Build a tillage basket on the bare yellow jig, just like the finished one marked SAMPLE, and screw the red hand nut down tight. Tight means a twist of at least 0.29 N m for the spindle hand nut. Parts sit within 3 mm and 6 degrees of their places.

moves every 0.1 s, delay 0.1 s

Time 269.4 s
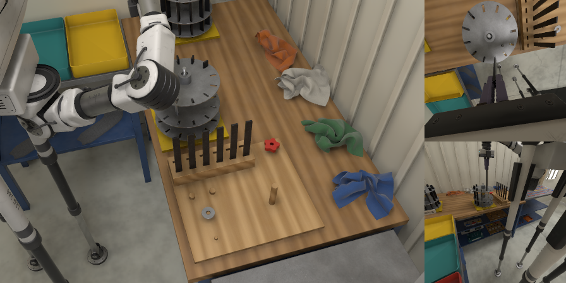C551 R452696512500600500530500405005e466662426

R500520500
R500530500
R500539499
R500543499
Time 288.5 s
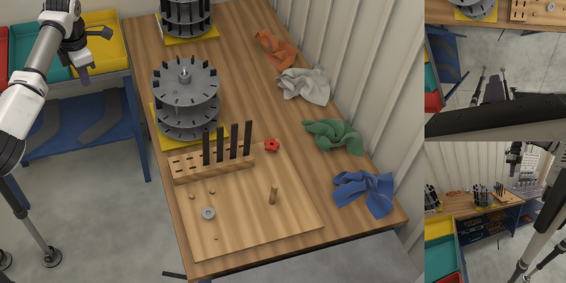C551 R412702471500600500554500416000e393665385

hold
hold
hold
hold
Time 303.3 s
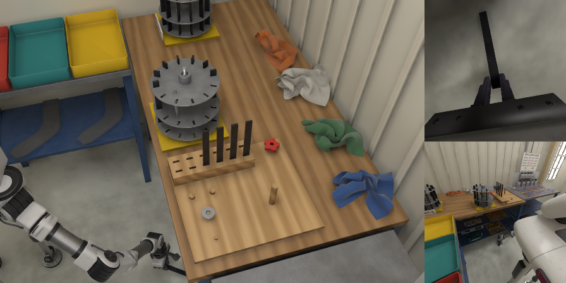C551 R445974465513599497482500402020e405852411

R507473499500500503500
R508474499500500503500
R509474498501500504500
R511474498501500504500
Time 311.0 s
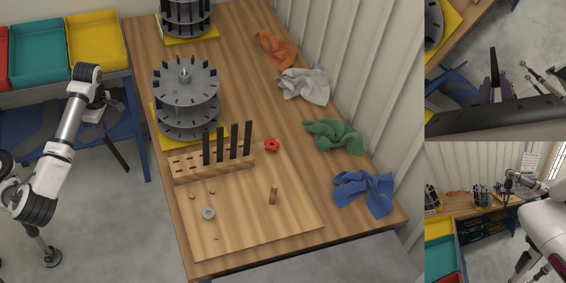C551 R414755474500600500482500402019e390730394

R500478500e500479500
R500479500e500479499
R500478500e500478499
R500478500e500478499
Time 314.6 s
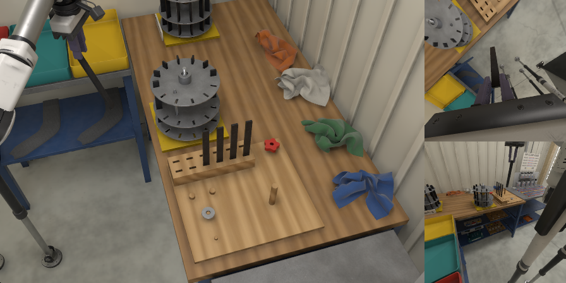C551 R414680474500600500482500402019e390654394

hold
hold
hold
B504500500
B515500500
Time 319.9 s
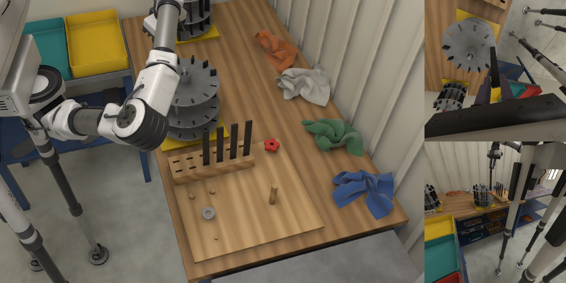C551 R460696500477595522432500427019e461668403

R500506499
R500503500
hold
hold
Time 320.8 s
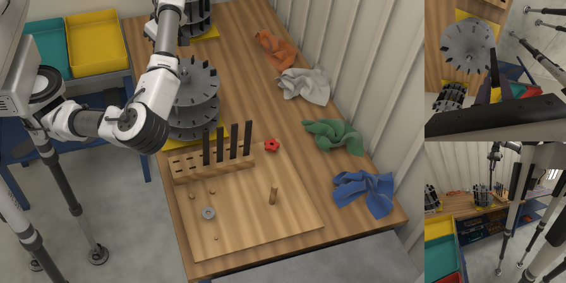C551 R460699500477595522432500427019e462670402

R500527500
R500527500e504515496
R500527500
R500527499
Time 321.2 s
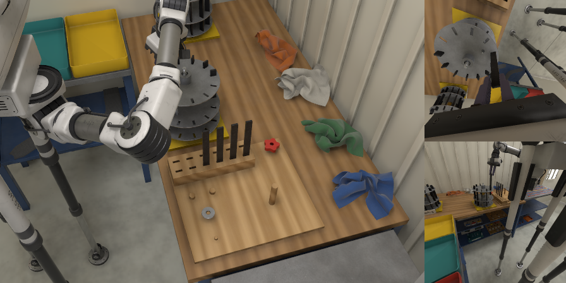C551 R460710500477595523432501427019e463675400

R500523499
R500516500
R500511500
R500508500
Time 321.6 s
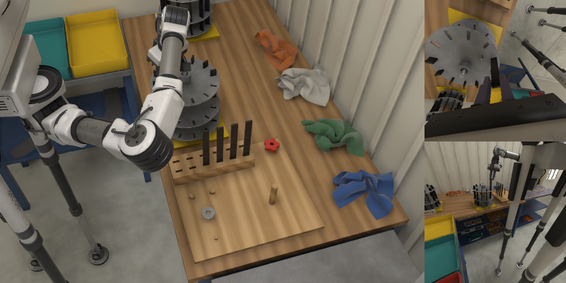C551 R460719500476594523432501427019e463680398

hold
hold
hold
R500509500
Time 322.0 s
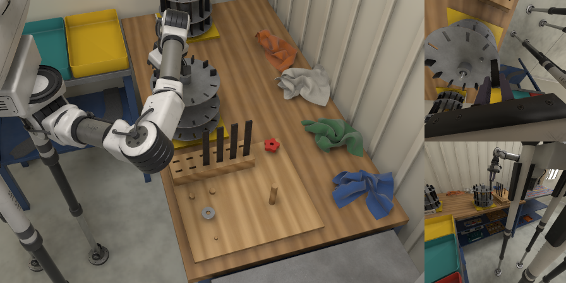C551 R460722500477595523432501427019e464680398

R500520500
R500527499
R501528499
R501524499
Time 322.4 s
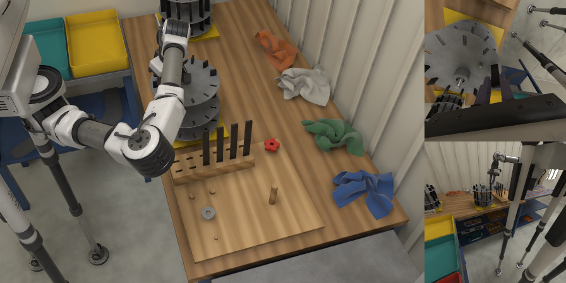C551 R460730500477594523432501427019e464683398

R501519499
R501513499
R501509499
R501505499e501505500
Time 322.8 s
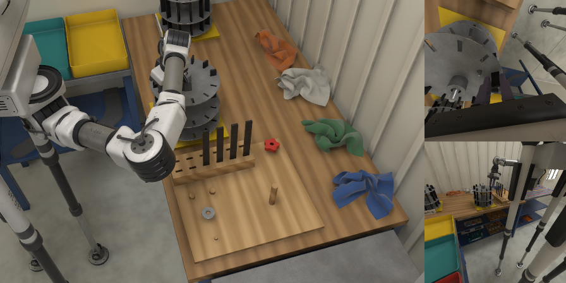C551 R460736500477594523432501427019e465686397

hold
hold
hold
R501504499
R501507499
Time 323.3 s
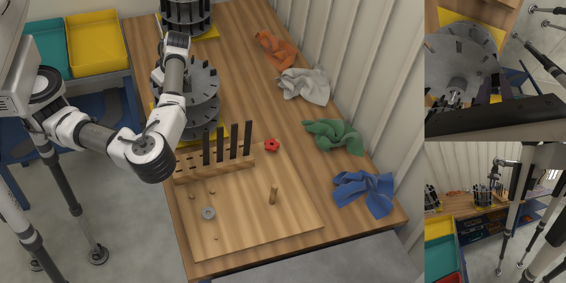C551 R460738500477594523432501427019e465688397

R501508499
R501506499
R501504499
hold
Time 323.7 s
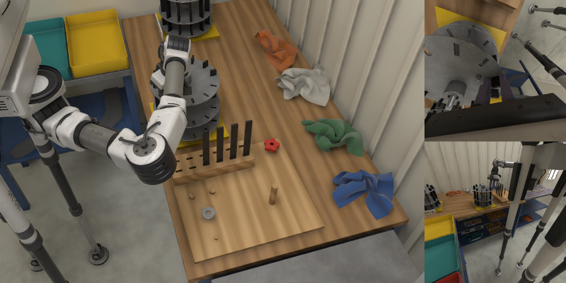C551 R460741500476594523432501427019e465689397

hold
hold
R502500499499500500510
hold
hold
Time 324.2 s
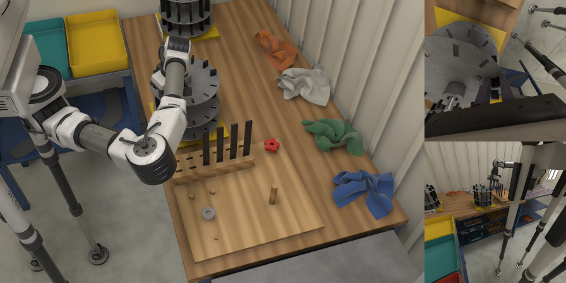C551 R460741500476594523432501427019e465689397

hold
hold
hold
hold
R499488500
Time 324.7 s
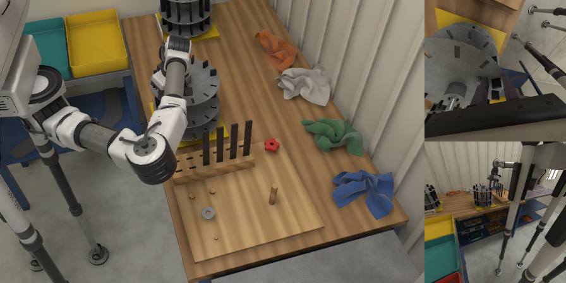C551 R461741500476595522432500427029e465689397

R500477499500500500495
R504476494500497499500
R510483487499492498500
R520490474497484496500
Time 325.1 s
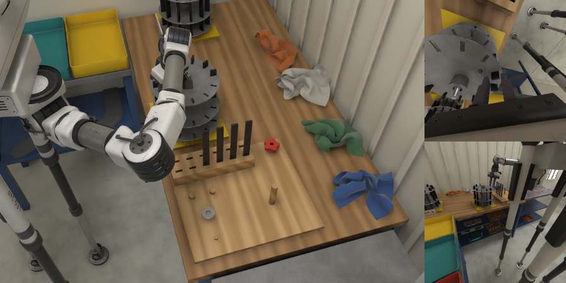C551 R461734499477595522433501426024e464686397

R528494463495475494500e495505491
R533496456495468491500e494508489
R535498455495463489500
R536499454496462488500e485495483
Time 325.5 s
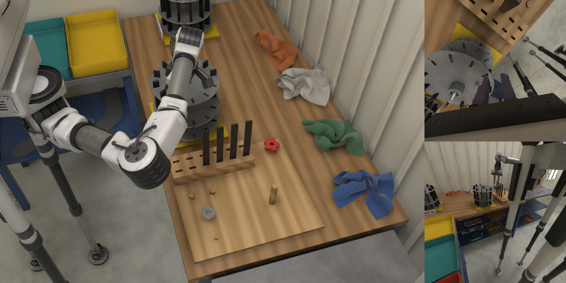C551 R473731483481598508465501406024e462687393

R535501455498462488500e480493479
R533503457499466489500
R530507461500472491500
R521514473501481493500
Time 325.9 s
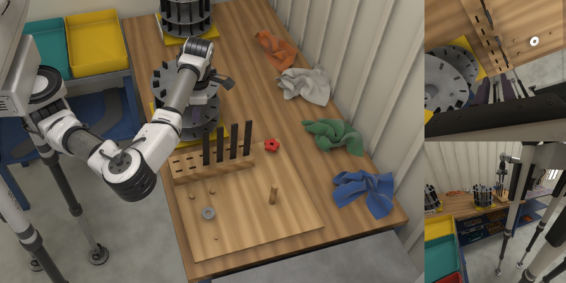C551 R486732466495600500515501401024e455687385

R512520485501489496500
R504522495
R501521499
R500513501
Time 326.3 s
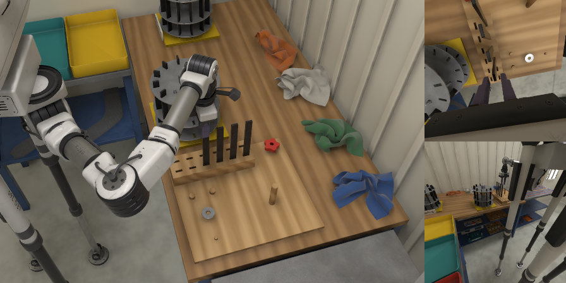C551 R491739460500600501529501404024e451693380

R500505500
hold
hold
R502502501500499500500
R504504502500499500476
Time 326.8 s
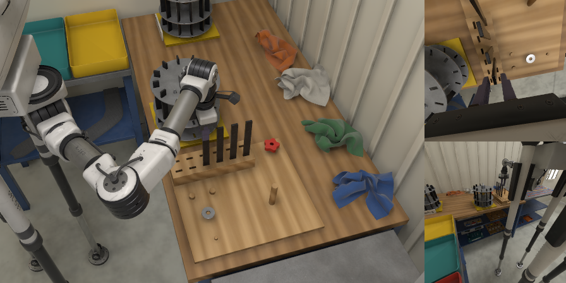C551 R491742460500600501528501404024e451695380

R504503501
hold
R500500500
hold
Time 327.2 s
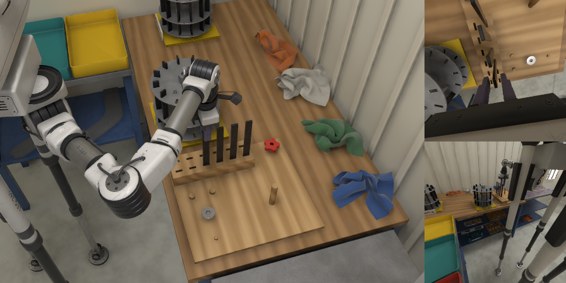C551 R492743460500600501529501404024e452695380

hold
hold
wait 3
R500490500
R500479500
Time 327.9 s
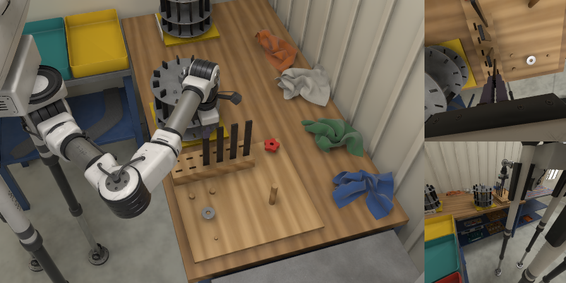C551 R492743460500600501529500404005e452695380

R500469500
R500465500e495467504
R501461504500502500500e496463507
R502458510500505500500
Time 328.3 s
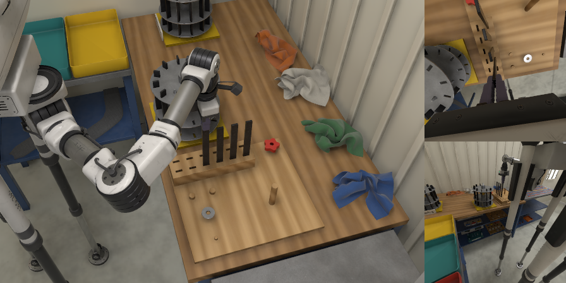C551 R492734460500600501529501404005e451688381

R503457520500507500500
R504457529500509499500
R504459536500511499500
R504461540500512500500e519478537
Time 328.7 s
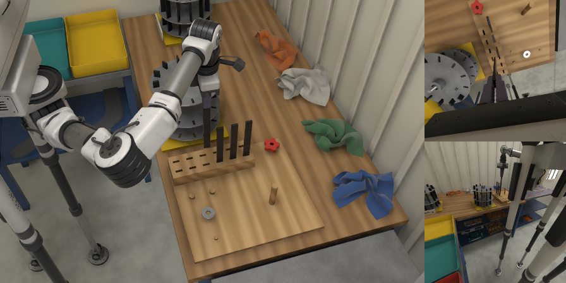C551 R493715467500600500521500402005e454675389

R505464542500513500500e519481540
R505466544500513500500
R505467545500513500500
R505469546500513500500
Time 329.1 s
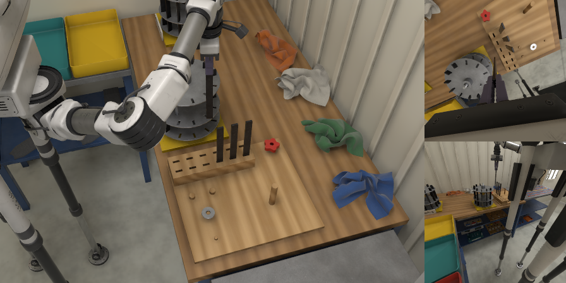C551 R495702482500600500505500400005e461666405

R506473547500512499500e513487547
R506479547501511499500
R505492542501509499500
R504505533500507500500
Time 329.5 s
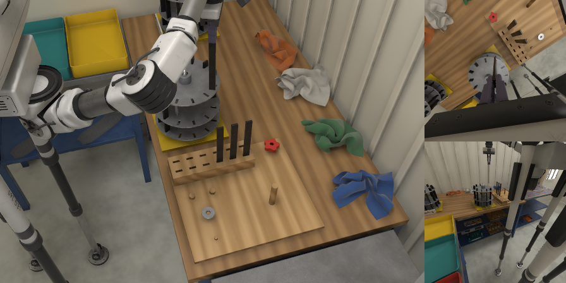C551 R497690501500600500488500401005e466659424

R502516520500505500500
R502520509500503500500e508513504
R501514502500502500500e507513499
hold
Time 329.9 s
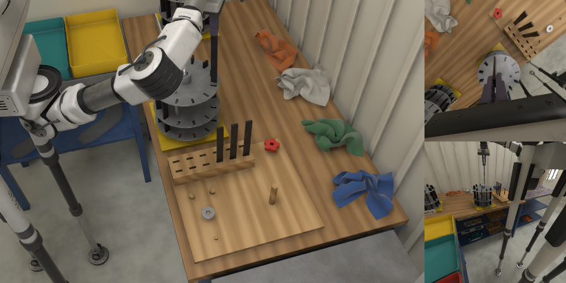C551 R499693513499600500478500402005e468660432

hold
hold
hold
R498500500
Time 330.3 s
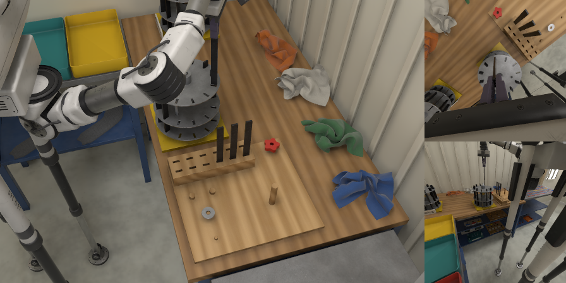C551 R499695513499600500477500403005e469662432

R497501501
R497502501
R499504500
R500506500
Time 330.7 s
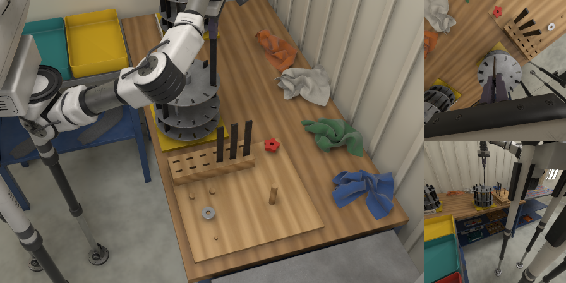C551 R498696514499600500477500403005e469662432

R500510500
R500520500
R500531500
R500540500
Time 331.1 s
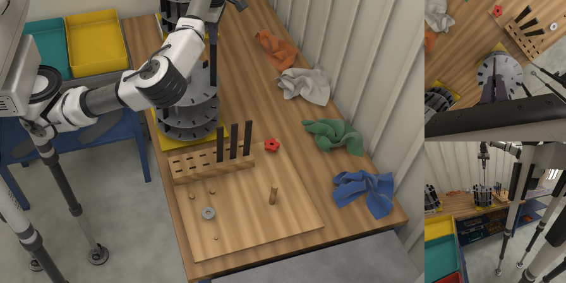C551 R498702513500600500477500403005e470664431

R500543500
R500537500
R500528500
R500519500
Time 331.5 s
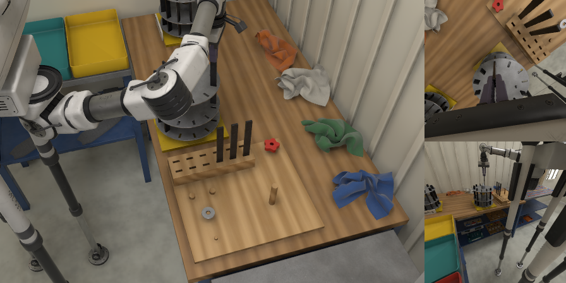C551 R498718514499600500477500403005e473671428

R499517500
R500522500
R500530500
R500532500
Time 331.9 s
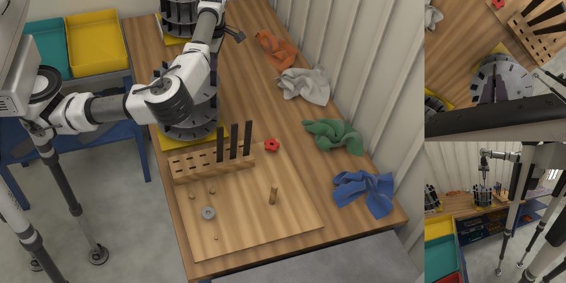C551 R498727514500600500477500403005e474674427

R500530500
R499522500
R499516500
R500513500
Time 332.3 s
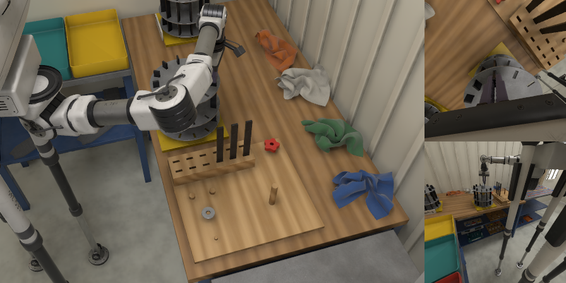C551 R498738514500600500477500403005e476680426

R500513500
R500508500
hold
hold
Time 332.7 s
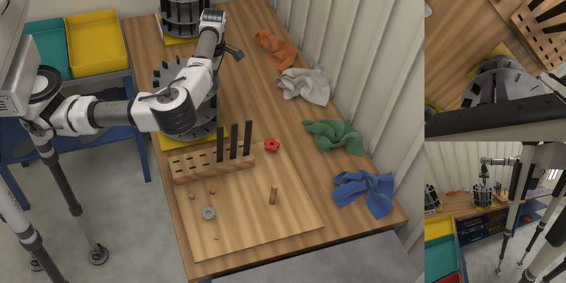C551 R498742514500600500477500403005e476681426

R500504500500500500518
hold
hold
hold
hold
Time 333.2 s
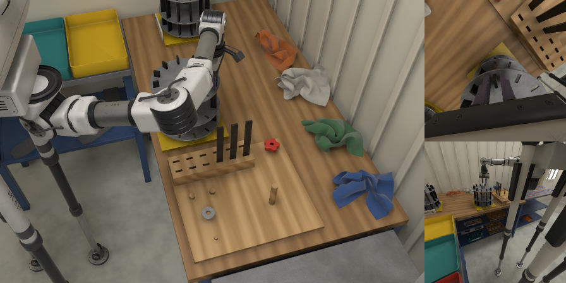C551 R498743514500600500477500403023e476682426

hold
R500489500
R500479498500499500500e498495498
R501475491500497500500e496493492
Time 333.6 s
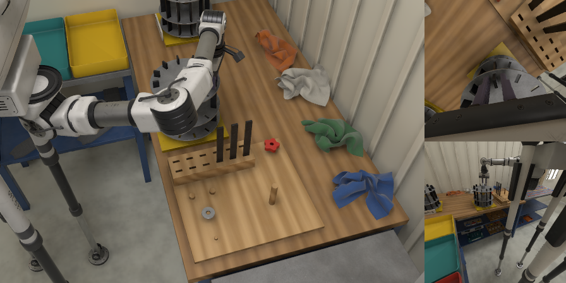C551 R498742514500600500477500403023e476681426

R502480481500495500500
R504486465500491500500
R505491452500486500500
R505495445500483500500
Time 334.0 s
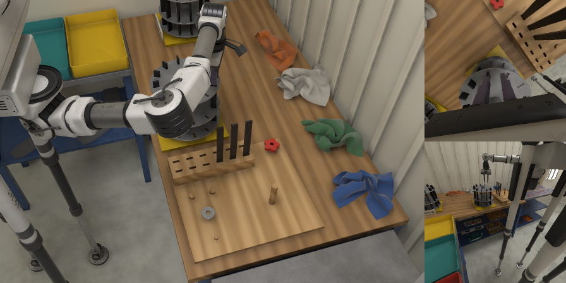C551 R499733508500600500482500402023e473679419

R505497444500482500500
R505500444499481500500
R506501445499482500500e478513459
R505505448499484501500
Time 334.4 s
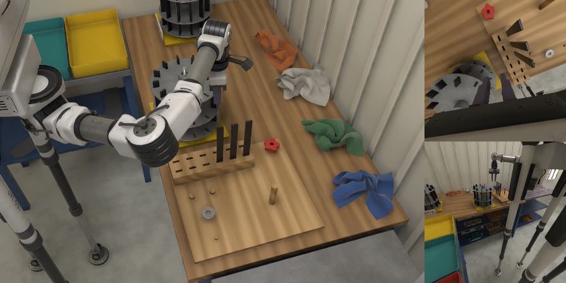C551 R501731484501600501509501400023e465681401

R505509454500487501500
R503515468500491500500
R501520483500495500500
R500522494
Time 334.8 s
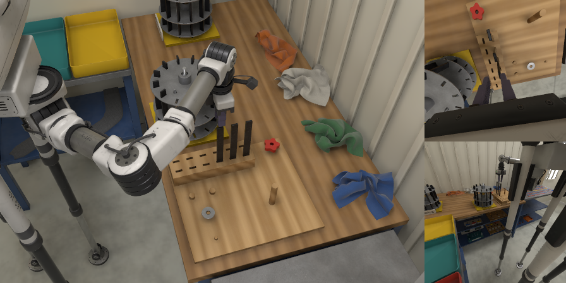C551 R503735465500600501528501404023e457687388

R501520499
R500512500
R500504500
hold
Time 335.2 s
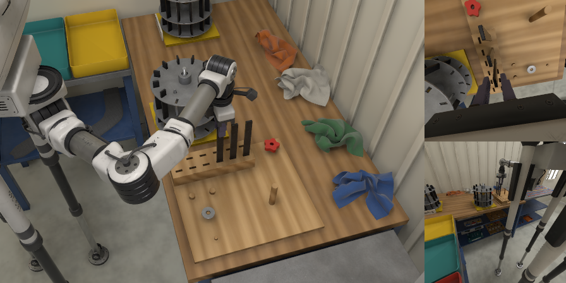C551 R503742464500600501530501404023e457690386

hold
R500500501500500500477
hold
R500500500
hold
